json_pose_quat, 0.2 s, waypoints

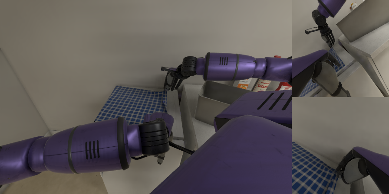R 722 -724 79, 27 7 -96, 70 -70 14, 0, tips 26 78 214, 36 99 219, 7 97 218, -22 95 213, -49 99 191. L 417 -397 25, 11 -13 -98, -63 76 -17, 110, tips 26 16 217, 27 -164 222, 11 -76 130, -17 -70 116, -37 -68 104. Head -38 34. Camera 130 -55 603, 65 -51 -57, -61 -79 1
{"right": {"position": [0.722, -0.724, 0.079], "rotation": [0.020, 0.911, 0.387, 0.139], "gripper": 0.000, "thumb": [0.026, 0.078, 0.214], "index": [0.036, 0.099, 0.219], "middle": [0.007, 0.097, 0.218], "ring": [-0.022, 0.095, 0.213], "little": [-0.049, 0.099, 0.191]}, "left": {"position": [0.417, -0.397, 0.025], "rotation": [0.030, -0.336, 0.938, -0.082], "gripper": 0.110, "thumb": [0.026, 0.016, 0.217], "index": [0.027, -0.164, 0.222], "middle": [0.011, -0.076, 0.130], "ring": [-0.017, -0.070, 0.116], "little": [-0.037, -0.068, 0.104]}, "head": [-0.661, 0.593]}

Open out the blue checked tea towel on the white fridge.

{"right": {"position": [0.722, -0.724, 0.078], "thumb": [0.030, 0.098, 0.206], "index": [0.035, 0.084, 0.214], "middle": [0.007, 0.092, 0.216]}, "left": {"position": [0.431, -0.406, 0.039], "rotation": [0.025, -0.318, 0.945, -0.069], "gripper": 0.106, "thumb": [0.026, 0.010, 0.218], "index": [0.026, -0.169, 0.221], "ring": [-0.018, -0.071, 0.115]}, "head": [-0.661, 0.590]}
